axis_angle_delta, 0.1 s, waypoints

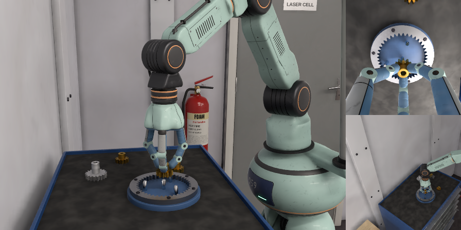R 474 206 78, -1 -1 -100, -58 82 0, 16, tips 0 -17 146, 15 8 146, -13 7 146. Base. Camera 709 926 364, -33 -92 -22, -94 33 0

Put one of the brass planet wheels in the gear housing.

position: -0.8 1.9 -0.1; rotation: 0.07 0.30 0.95 1.5; gripper: 0.2; thumb: 0.0 0.9 -0.4; index: -1.1 -0.6 -0.6; middle: 1.2 -0.7 -0.7
base: -0.1 0.0 0.0
